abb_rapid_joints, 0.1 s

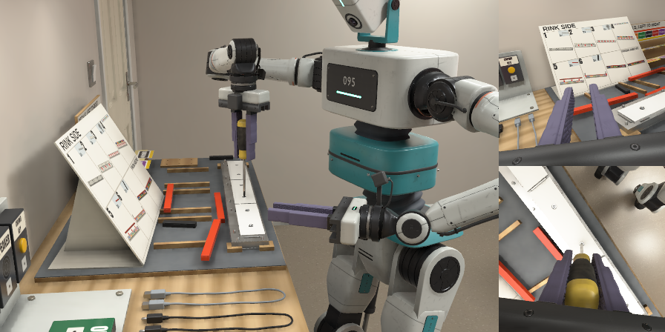R joints 95 39 -78 118 -79 102 -124, 368 -134 153, 0 0 -100, -42 91 0, 29. L joints -1 82 -34 119 -135 -27 16, 466 213 130, 69 -72 0, -72 -69 0, 24. Torso joints 399. Base. Camera 972 1128 531, -42 -86 -28, -90 44 -1
T_ROB_R: MoveAbsJ [94.8,38.8,-77.9,118.3,-79.4,101.5,-124.2], vmax, fine, tool0;
T_ROB_R: g_MoveTo 28.7;
T_ROB_L: MoveAbsJ [-1.2,82.5,-34.4,119.4,-134.6,-27.0,16.5], vmax, fine, tool0;
T_ROB_L: g_MoveTo 23.9;
Set_torso [398.9];
Set_base [0.0,0.0,0.0];

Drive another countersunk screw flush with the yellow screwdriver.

T_ROB_R: MoveAbsJ [94.4,38.8,-78.4,118.5,-79.9,101.0,-120.0], vmax, fine, tool0;
T_ROB_R: g_MoveTo 18.7;
